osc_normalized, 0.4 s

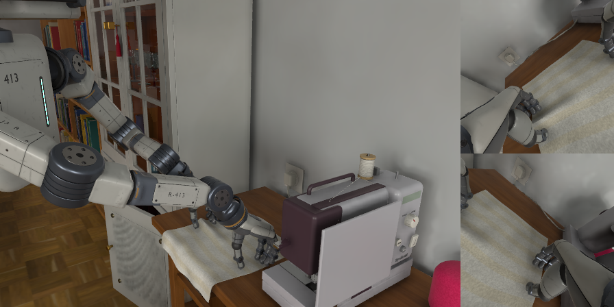R 547 87 16, 1 1 -100, 72 69 1, 35, tips 15 18 125, 21 67 126, 4 68 125, -12 69 122, -27 70 109. L 396 236 15, 0 0 -100, -72 -70 0, 36, tips 14 -18 125, 21 -69 125, 4 -69 125, -12 -69 122, -28 -75 110. Camera 651 -641 512, -20 93 -32, 98 21 0

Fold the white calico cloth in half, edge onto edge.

[0.000, 0.001, 0.002, 0.000, 0.000, 0.000, 0.65, 0.004, 0.033, -0.001, 0.000, -0.053, -0.002, 0.000, -0.040, 0.000, 0.000, -0.040, 0.000, -0.001, -0.040, 0.000, 0.000, 0.000, 0.000, 0.000, 0.000, 0.000, 0.46, 0.000, 0.015, -0.005, 0.000, 0.036, 0.001, 0.000, 0.039, 0.000, 0.000, 0.040, 0.000, -0.001, 0.041, 0.000]
